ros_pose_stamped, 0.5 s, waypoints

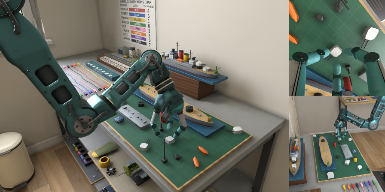R 440 -84 52, 0 0 -100, -23 97 0, 38, tips 0 -27 152, 24 14 153, -23 14 153. Base. Camera 57 -527 491, 49 74 -46, 82 -57 -5
pose: {position: {x: 0.4400, y: -0.0842, z: 0.0523}, orientation: {x: -0.115, y: 0.993, z: 0.001, w: 0.002}}
gripper: {position: 0.0376}
thumb: {thumb_x: 0.0000, thumb_y: -0.0271, thumb_z: 0.1524}
index: {index_x: 0.0235, index_y: 0.0136, index_z: 0.1527}
middle: {middle_x: -0.0234, middle_y: 0.0135, middle_z: 0.1526}
base: {forward: 0.0000, left: 0.0000, turn_left: 0.000}

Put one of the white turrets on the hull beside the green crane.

pose: {position: {x: 0.4405, y: -0.0851, z: 0.0428}, orientation: {x: -0.114, y: 0.994, z: 0.001, w: 0.000}}
gripper: {position: 0.0378}
index: {index_x: 0.0239, index_y: 0.0141, index_z: 0.1526}
middle: {middle_x: -0.0234, middle_y: 0.0138, middle_z: 0.1526}
